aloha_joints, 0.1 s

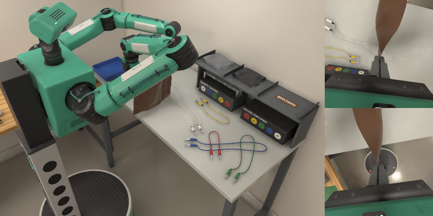R joints 126 28 -109 128 114 -70 92, 391 -64 1091, 2 3 -100, -1 -100 -3, 2. L joints 104 4 -96 70 107 -92 -114, 628 -68 1088, -5 1 -100, -1 100 1, 2. Torso joints 641. Base. Camera -242 -1069 1891, 49 60 -64, 77 -63 0
[1.809, 0.070, -1.675, 1.221, 1.860, -1.600, -1.996, 0.02, 2.206, 0.493, -1.897, 2.238, 1.995, -1.221, 1.598, 0.01, 0.641, 0.000, 0.000, 0.000]

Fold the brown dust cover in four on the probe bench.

[1.809, 0.048, -1.667, 1.196, 1.861, -1.605, -1.996, 0.00, 2.214, 0.524, -1.897, 2.248, 2.001, -1.242, 1.581, 0.00, 0.641, 0.000, 0.000, 0.000]
